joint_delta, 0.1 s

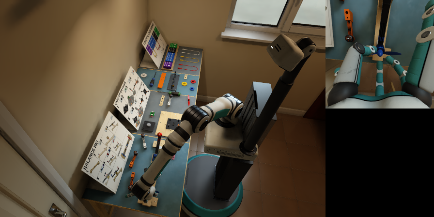R joints -54 57 74 -13 66 -72, 441 440 132, 0 -35 -94, -69 68 -25, 33, tips 0 -24 147, 113 -37 129, 14 20 147, -15 20 147, -111 -36 131. Torso joints 780. Base. Camera 279 887 1378, 12 -64 -76, -98 -19 1

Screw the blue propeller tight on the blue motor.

R500504500499499491501t500500500i500500500m501500500r500501500l499499498
